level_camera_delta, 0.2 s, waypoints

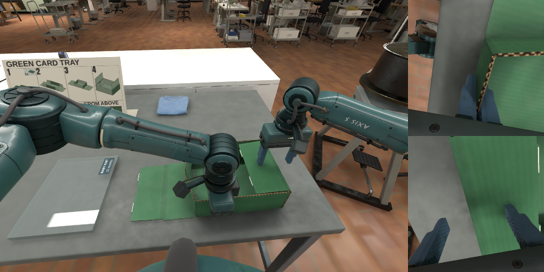R 205 399 352, -1 100 0, -99 -1 -11, 76. L 32 456 234, 0 100 1, -11 -1 99, 2. Base. Head -6 41. Camera 494, 0 66 75, 100 0 0

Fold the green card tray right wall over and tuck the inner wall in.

R502512500500501498501 L500502500499500500498 B500500500
